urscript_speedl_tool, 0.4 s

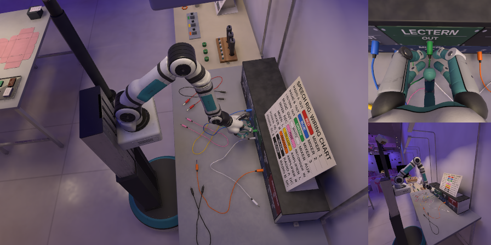R 185 1234 704, 67 74 5, -56 54 -63, 27, tips 0 -25 147, 24 -8 147, 11 15 146, 12 -17 93, -17 -6 146. Base. Camera 2225, -11 84 53, 99 13 0

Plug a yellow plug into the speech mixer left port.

speedl(in_tool([-0.082, 0.075, -0.160, 0.22, -0.28, -0.39]), a=5)
rq_move(212)
set_thumb([0.000, 0.000, 0.000])
set_index([0.000, 0.000, 0.000])
set_middle([0.000, 0.000, 0.000])
set_ring([0.000, 0.000, 0.000])
set_little([0.000, 0.000, 0.000])
set_base([0.000, 0.000, 0.000])
